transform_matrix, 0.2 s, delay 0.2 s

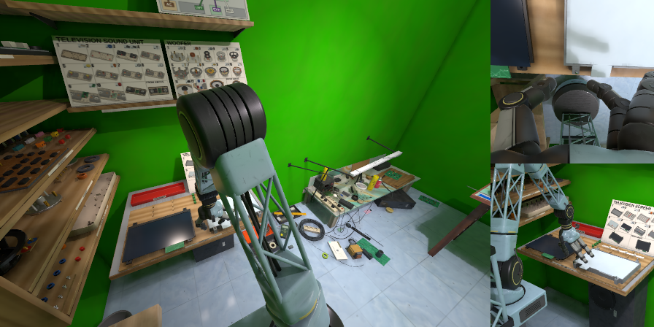R 601 99 106, 13 -2 -99, 0 -100 2, 56, tips 0 -42 175, 30 124 158, 0 38 178, -30 124 158. Base. Camera 22 167 838, 77 -34 -54, -40 -91 0
matrix: 0.991 -0.005 0.134 0.601 -0.002 -1.000 -0.023 0.099 0.134 0.023 -0.991 0.106; gripper: 0.056; thumb: 0.000 -0.042 0.175; index: 0.030 0.124 0.158; middle: 0.000 0.038 0.178; ring: -0.030 0.124 0.158
base: 0.000 0.000 0.000

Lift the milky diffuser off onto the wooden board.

matrix: 0.913 -0.019 0.408 0.603 -0.005 -0.999 -0.035 0.042 0.408 0.030 -0.912 0.098; thumb: 0.000 -0.041 0.175; index: 0.030 0.125 0.157; middle: 0.000 0.039 0.178; ring: -0.030 0.125 0.157
